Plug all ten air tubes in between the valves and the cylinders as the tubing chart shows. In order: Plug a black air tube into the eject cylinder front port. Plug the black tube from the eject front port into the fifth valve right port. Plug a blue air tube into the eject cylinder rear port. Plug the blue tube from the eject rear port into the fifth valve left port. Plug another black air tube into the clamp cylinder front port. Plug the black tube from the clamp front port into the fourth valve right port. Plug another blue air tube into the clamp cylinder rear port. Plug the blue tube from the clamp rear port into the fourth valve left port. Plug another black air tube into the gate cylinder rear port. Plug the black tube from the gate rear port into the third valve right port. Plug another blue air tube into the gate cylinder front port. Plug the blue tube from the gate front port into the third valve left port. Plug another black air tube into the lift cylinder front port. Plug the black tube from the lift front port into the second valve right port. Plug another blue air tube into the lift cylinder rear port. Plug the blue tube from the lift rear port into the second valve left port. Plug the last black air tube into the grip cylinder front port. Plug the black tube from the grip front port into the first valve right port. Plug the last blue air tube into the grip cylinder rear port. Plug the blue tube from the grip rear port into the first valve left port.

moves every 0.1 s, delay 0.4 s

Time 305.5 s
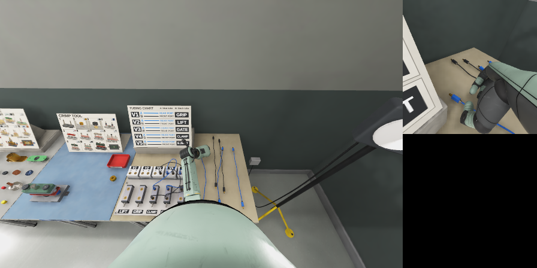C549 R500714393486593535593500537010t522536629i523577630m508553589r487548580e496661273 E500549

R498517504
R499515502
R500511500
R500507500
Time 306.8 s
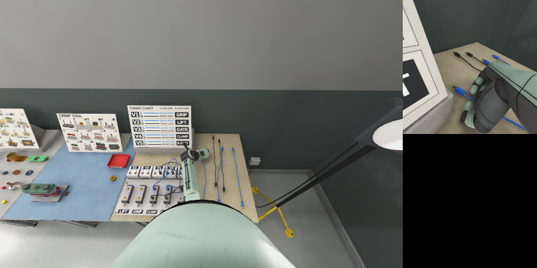C549 R500724394486593535593500537009t522537628i524576630m508553589r487548580e495660276 E500549

Rt501509496i500491497r500500497
Rt500506497i500493498m500500496r500501497
Rt500506498i499494499m500500496r500501497
Ri501493498r500501497
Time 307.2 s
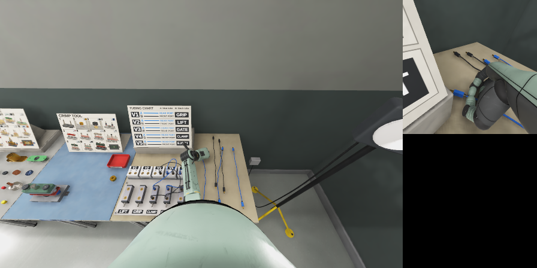C549 R500725394486593535593500537000t524548625i527566626m508553584r487548575e495660276 E500549

Rt501507497m500500497r500501497
Rt501508496i501492497m500501497r500501497
Rt501509496r500501498
R500500500r500502499
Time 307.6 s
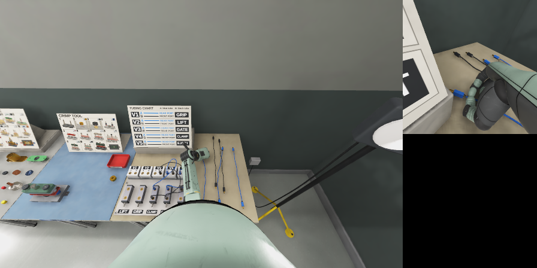C549 R500724394486593535593500537000t523548627i526565628m508553579r487549571e495660276 E500549

R500499500i501492496
Rt501510495
hold
hold
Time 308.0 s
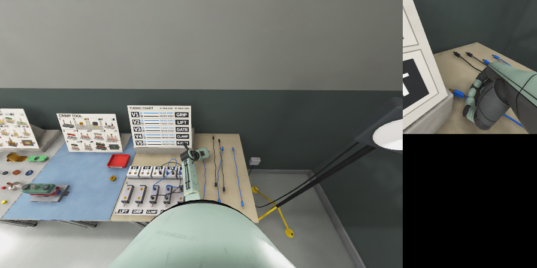C549 R500724394486593535593500537000t523547628i525564629m508554576r487551568e495660276 E500549

hold
R500499500i502491495
R500498500
R500495501
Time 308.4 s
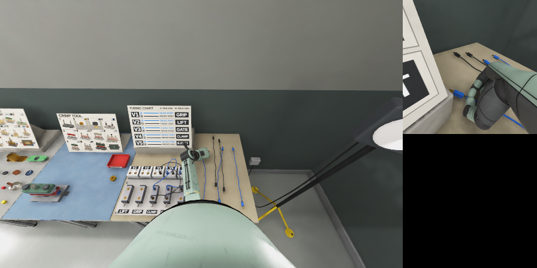C549 R500724394486593535593500537000t522548628i525564630m508554576r487552568e495660275 E500549

R500492501500499499500
R500488502500497498500
R500484502500495497500
R500480502499494496500
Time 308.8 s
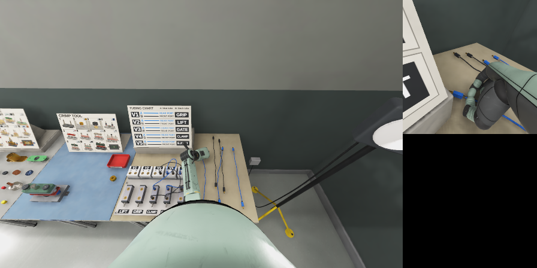C549 R500723394486593535593500537000t523548628i526564630m508554576r487552568e495660275 E500549

R499476503499494496500
R499472505499493495500
R499469506499491494500
R499466506499489493500
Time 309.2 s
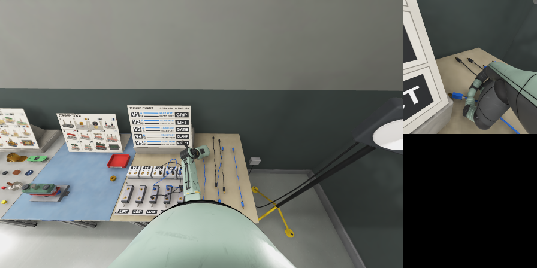C549 R500717395488593534591497542000t523548628i526564630m508554576r487552568e495661275 E500549

R499462507498488492500
R499459508498488491500
R498458509498487490500
R497458509497486489500t501511494i501490494
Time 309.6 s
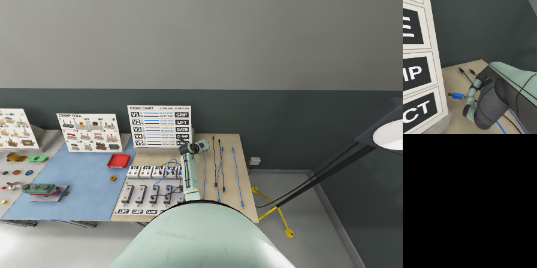C549 R500704397492595531584490553000t523548628i526564630m508554576r487552568e495660275 E500549

R497457509498486489500t501510495i501491495
R497458508498487489500
R497459506498487488500t501511494i502490494
R496461503498487488500t501510495i502491495
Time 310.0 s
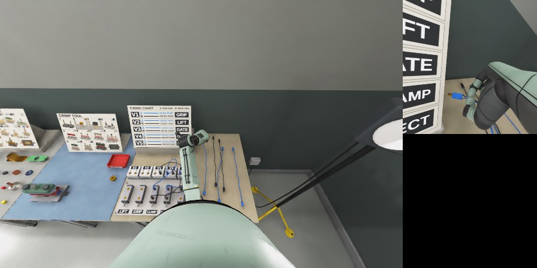C549 R499686400500596527570481569000t523548628i526564630m508554576r487552568e495659278 E500549

R495463499497487488500t501511494i502490494
R494465496498487488500t501510495i502491495
R494469492498487488500
R495471489498487488500t501511494i502489494
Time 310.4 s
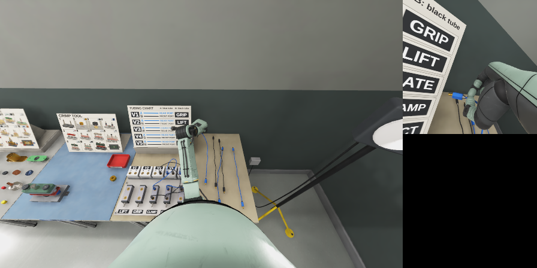C549 R498668403512596525549472582000t522548628i525564630m508554576r487552568e494657284 E500549

R496473487498487488500
R496475485498488488500t502514492i503487492
R496476484498488488500t502516491i503485491
R495476484498488488500t503518489i504483489
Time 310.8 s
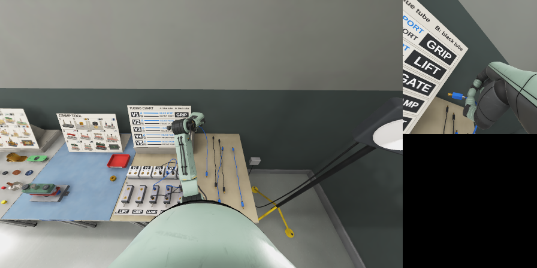C549 R496653401525593525526468591000t523548629i526564630m508554576r487552568e492655287 E500549

R495476483499488488500t503520487i504481487
R496478483499489488500t504523485i505479485
R495481484498489487500
R494483487498489487500
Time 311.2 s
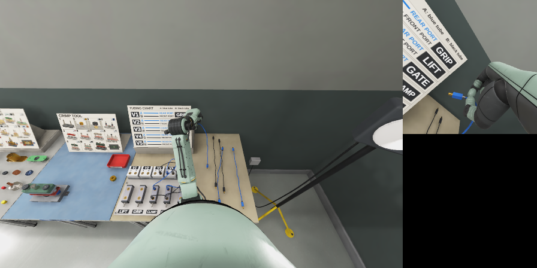C549 R495641394537588529502468595000t522548629i525564631m508554576r487552568e491656286 E500549

R493485489497489488500t503521486i504480486
R494486493497490488500t503519488i504482488r500500499
R495488496497491488500t502515491i503485491m500501499
R495490499497492489500i503486491
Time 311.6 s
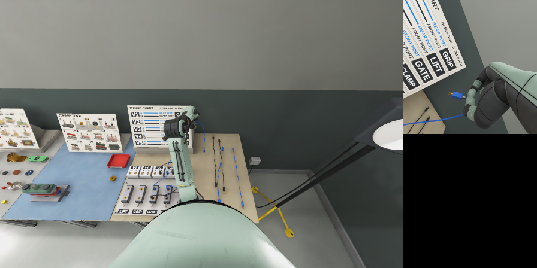C549 R493631387548580536478471593000t522549629i525564631m508554576r487552568e490656285 E500549

R495491501497492491500t501511494i502489494
R495494501496493492500
R495498501496494493500m500500501
R495501501497495494500t501512493
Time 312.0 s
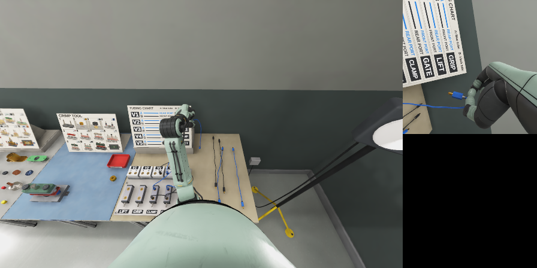C549 R491625385557572540460481590000t523548629i525564631m508554575r487552567e488655286 E500549

R495502502497496494500
R496503502497497495500
R498503503497498497500
R499503503498498498500
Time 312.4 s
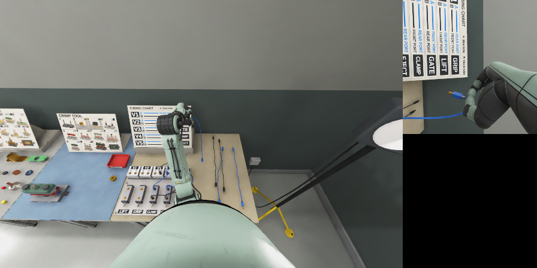C549 R489623385561567543449491586000t523548630i525564631m508555575r487552567e487654289 E500549

R500502502499499499500
hold
hold
hold
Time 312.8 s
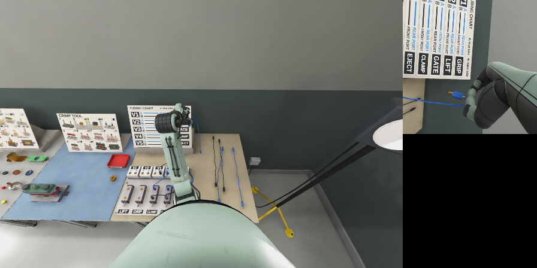C549 R488624386563565543445499584000t523548630i525564631m508555575r487552567e486653290 E500549

hold
R499501497
R498504493500501501500
R497508486501503502500
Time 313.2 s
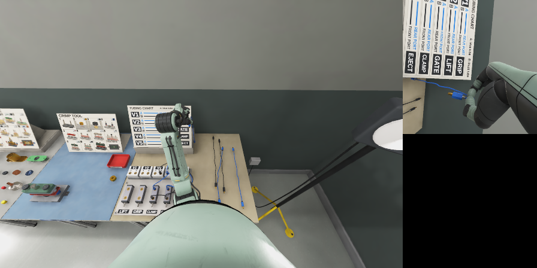C549 R487624387564564543445500583000t523548630i525564631m508555575r487552567e486653290 E500549

R495512479501504502500
R494514474501505503500
R494517471501506503500t502514492i503487492r500500501
R494519468501506503500t502516490i503485490
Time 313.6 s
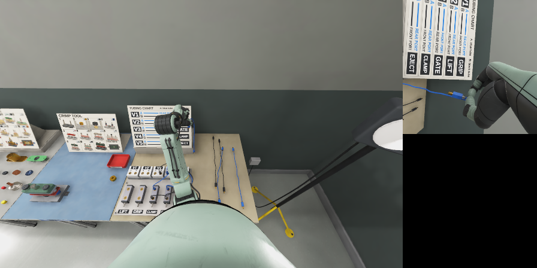C549 R487626384563565542446499584000t523548630i525564631m508555575r487552567e486653289 E500549

R493520466501506503500t503519488i504483488
R493522465501506502500t503521487i504481487
R493524464501505502500t503523485i504479485
R493526464500504501500t504523484i505478484
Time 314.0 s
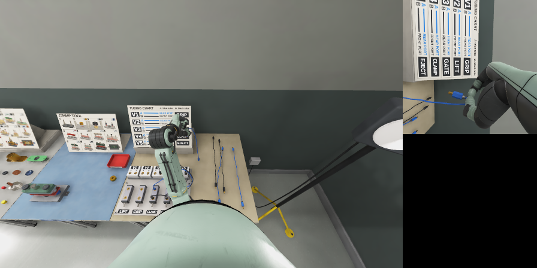C549 R484633372563567538453495588000t523548630i525564631m508555575r487552567e486658278 E500549

R494528465498504499500t504523484
R495530468498504498500
R495533470498504497500
R495535472498503495500
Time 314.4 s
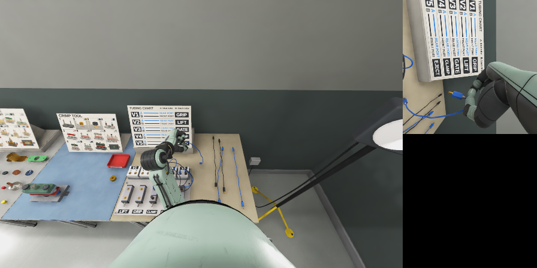C549 R481643356564569535460491591000t523549630i525564631m508555576r487552568e490664261 E500549

R496535473498502494500
R496536474499500493500
R495536475500499492500
R495535474500497491500
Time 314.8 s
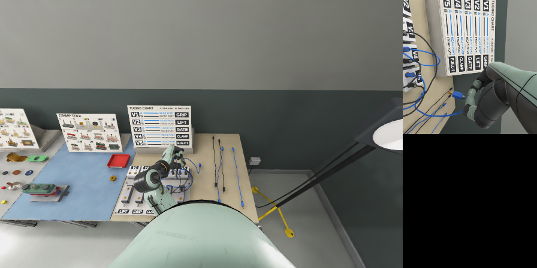C549 R479657342568567530465494593000t523549630i525564631m508555576r487552568e498666246 E500549

R494532472501495491500
R493529471503493492500
R492527471503490492500
R493526474503490493500
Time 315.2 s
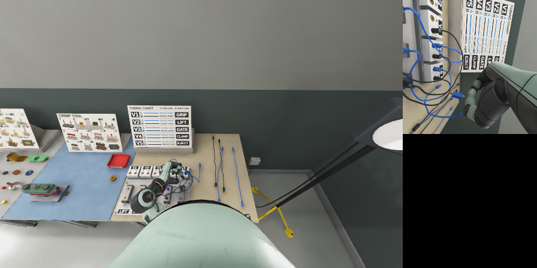C549 R477672330576558530464498593000t523549630i525564631m508555576r487552568e509665236 E500549

R495525479503491495500
R496522487502493496500
R498519494500496498500
R499513498
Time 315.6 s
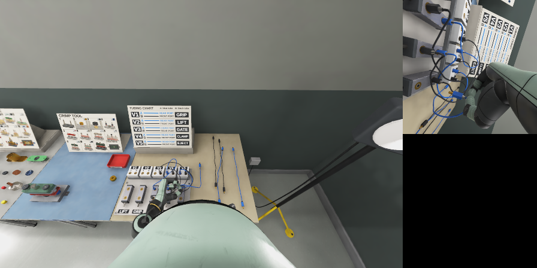C549 R473684318578546543452499588000t523549630i525564631m508555576r487552568e522663233 E500549

R500508499t504522485i505479485r500500499
Rt503518488i504483488m500500499
R500501500t502514491i503486491m500500498r499501498
Rt501512493i502488493m500500499
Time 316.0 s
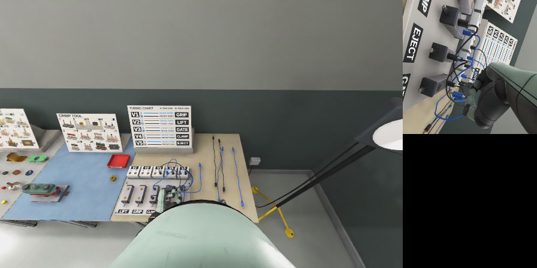C549 R472693313576540551444500583000t523549630i525564631m508555576r487552568e529661234 E500549

Rr499500500
Rm500500501r500499501
Ri497490493
hold
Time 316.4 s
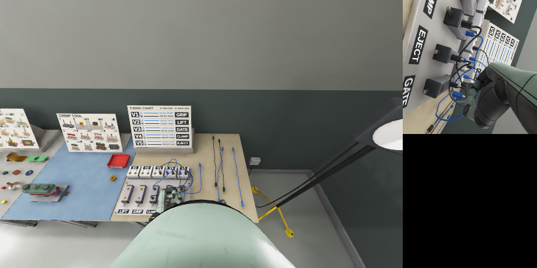C549 R472695313576541551444500583000t523549630i525564632m508555574r486553566e529661234 E500549

Rt497513492
Ri494492494
hold
hold
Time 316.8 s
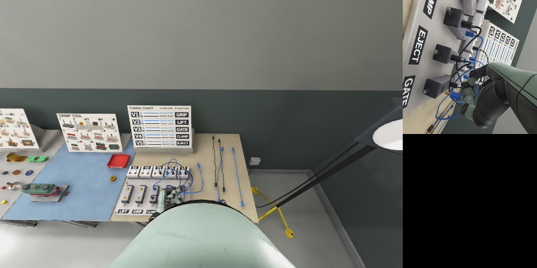C549 R472695313576541551444500583000t527548630i533561631m508555575r486552567e529661234 E500549

R499504504i501489493
R498508507
R499508505
R499507501i502488493
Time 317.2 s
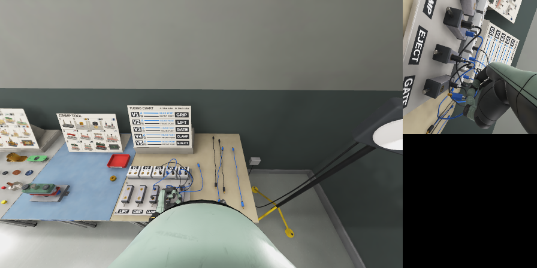C549 R472695313576541551444500583000t521549630i525564632m508555575r486552567e529661234 E500549

R500506500
R500505500
R500503500
R500502499
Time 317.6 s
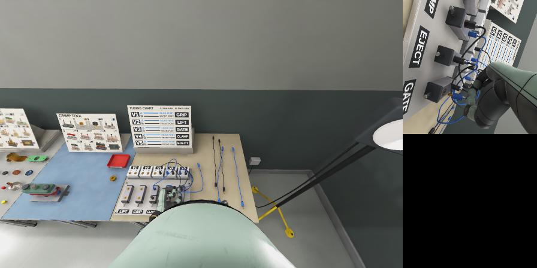C549 R472698315576541551445500583000t521549630i525564632m508555575r486552567e527662234 E500549

R500501497
R501501496
R501501496t502515491i501486491
R501501496t503517489i502484489
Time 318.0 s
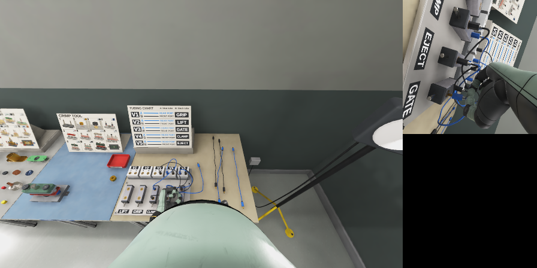C549 R471699315576541551444500583000t522548630i527563632m508555575r486552567e527662234 E500549

Rt503519488i502482488
Rt504521486i504481486
Rt505523484i505479484
Rt505524483i505478483
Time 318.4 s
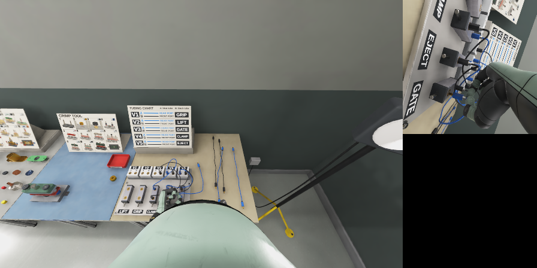C549 R471699314576541551444500583000t522549630i526563632m508555575r486552567e528662234 E500549

R500500500
R500498500
R500495500
R500492502t504520487i504481487
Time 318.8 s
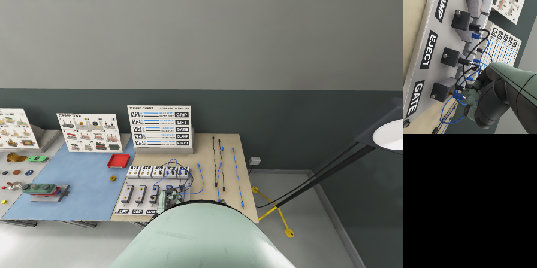C549 R472700313576541551444500583000t521549630i525563631m508555575r486552567e528662234 E500549

R500490504t503516490i503485490m500500499r500501499
R500492504t503512493i503489493
R499495504
R499497503m500500501
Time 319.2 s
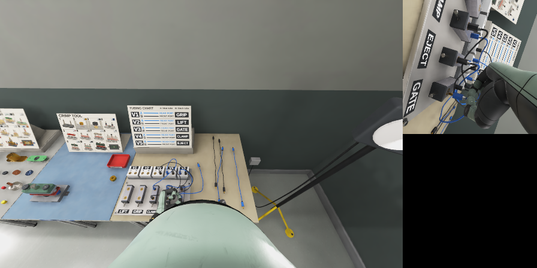C549 R472698313576541551444500583000t521549630i525563631m508555575r486552567e528662234 E500549

Rr500499501
R500500500
hold
hold
